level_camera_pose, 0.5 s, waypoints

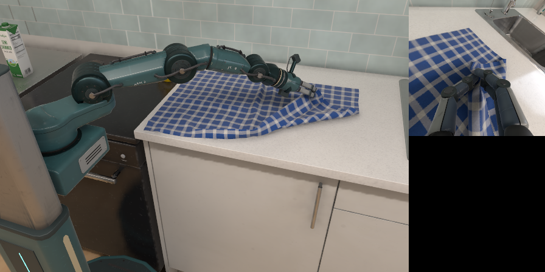R 317 577 1025, 83 51 23, 44 -35 -83, 0, tips 0 -4 122, 10 2 123, -10 4 124. Camera 699, -2 58 81, 100 4 0
R579644506583551523544465417000t500500500i500500500m500500500

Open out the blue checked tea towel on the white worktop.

R582632484578562500526467409000t500528480i500479486m500475485
